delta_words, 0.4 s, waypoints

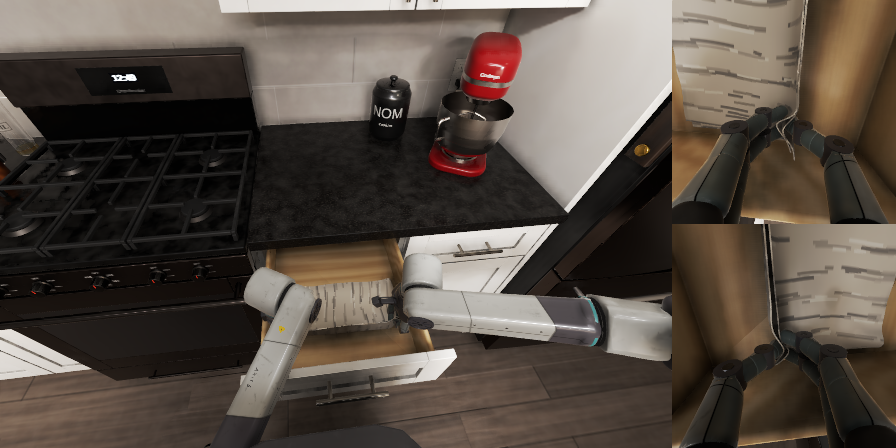R 164 711 326, -5 100 7, -12 -8 99, 0, tips 0 -7 145, 12 3 147, -12 6 147. L -113 711 294, 4 100 9, 12 8 -99, 0, tips 0 7 145, 12 -4 147, -12 -4 147. Camera 1484, 1 73 69, 100 -1 0

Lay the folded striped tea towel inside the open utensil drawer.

R right 4 down 19 near 24 tipnear 9 tipright 1 open 1t500530480i500475485m500474485 L right 2 down 19 near 25 tipnear 10 tipright 1t500470480i500526485m500525485
